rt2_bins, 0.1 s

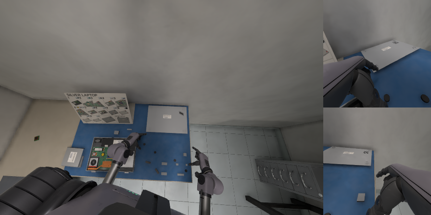R 242 -207 856, 1 46 -89, 100 -7 -3, 71, tips 15 -12 123, 26 104 124, 5 44 74, -11 40 66, -27 38 59. L 225 177 857, 1 -45 -89, -100 -8 3, 69, tips 15 12 123, 26 -101 126, 5 -43 74, -11 -40 66, -27 -38 60. Base. Head 19 69. Camera 213 18 1710, 34 12 -93, 32 -95 0

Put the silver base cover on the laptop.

0 138 131 128 128 128 132 66 128 128 128 128 128 128 128 128 128 128 128 128 128 128 128 134 130 128 128 128 132 71 128 128 128 128 128 128 128 128 128 128 128 128 128 128 128 128 128 128 128 128
